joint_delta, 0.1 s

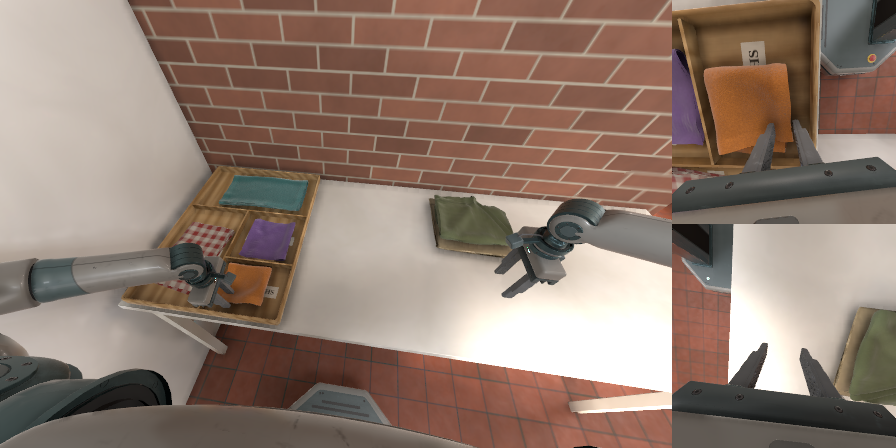R joints 85 67 -109 113 78 -69 -41, 497 -408 961, 0 0 -100, 100 0 0, 60. L joints 36 70 -76 120 50 -65 -27, 396 399 828, 8 1 -100, -99 -10 -8, 33. Torso joints 856. Base. Head 8 50. Camera 130 10 1577, 64 9 -77, 14 -99 0

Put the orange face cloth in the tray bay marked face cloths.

R501500500500500499500500 L511491500480533491477496 B500500500
